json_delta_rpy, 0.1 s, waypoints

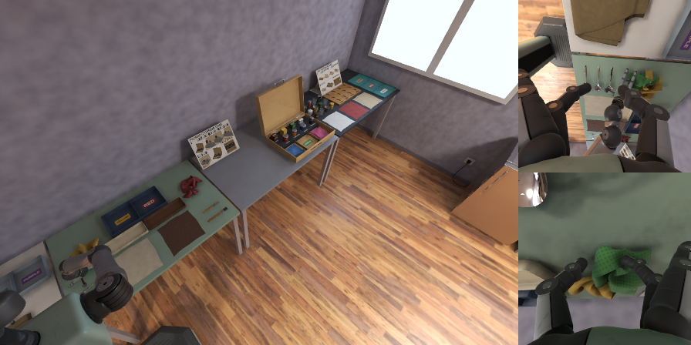R 651 4 26, 43 0 -90, 1 100 0, 50, tips 0 -36 145, 23 101 130, 0 33 146, -23 100 132. L 498 237 352, 0 -14 -99, 100 0 0, 40, tips 0 30 145, 23 -103 129, 0 -28 147, -23 -102 129. Base. Camera -499 -491 1618, 49 -43 -76, -67 -74 -1

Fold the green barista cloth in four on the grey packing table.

{"right": {"position": {"x": 0.0, "y": 0.2, "z": 0.3}, "grip": 0.31, "thumb": {"thumb_x": 0.0, "thumb_y": 3.4, "thumb_z": -0.5}, "index": {"index_x": 0.0, "index_y": 0.2, "index_z": -0.4}, "middle": {"middle_x": 0.0, "middle_y": -5.5, "middle_z": -0.5}, "ring": {"ring_x": 0.0, "ring_y": 2.4, "ring_z": -2.5}}, "left": {"position": {"x": 0.0, "y": -0.4, "z": 0.1}, "rotation": {"roll": -0.7, "pitch": -0.1, "yaw": 0.0}, "grip": 0.31, "thumb": {"thumb_x": 0.0, "thumb_y": -0.4, "thumb_z": -0.1}, "index": {"index_x": 0.0, "index_y": 1.0, "index_z": 0.3}, "middle": {"middle_x": 0.0, "middle_y": 0.5, "middle_z": -0.1}, "ring": {"ring_x": 0.0, "ring_y": -0.3, "ring_z": -0.3}}}
